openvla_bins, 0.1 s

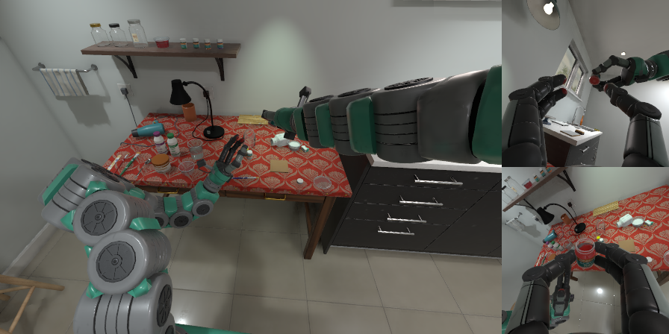R 72 -137 633, -28 -22 93, 91 24 33, 21, tips 0 -20 145, 12 18 146, -12 19 147. L -32 -70 679, 58 -78 -23, 26 45 -85, 55, tips 0 37 145, 12 -36 147, -12 -36 147. Camera 738, 0 -74 -67

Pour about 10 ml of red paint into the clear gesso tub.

138 124 143 131 136 124 13 128 128 128 128 128 128 128 128 128 119 129 134 119 120 132 112 128 128 128 128 128 128 128 128 128
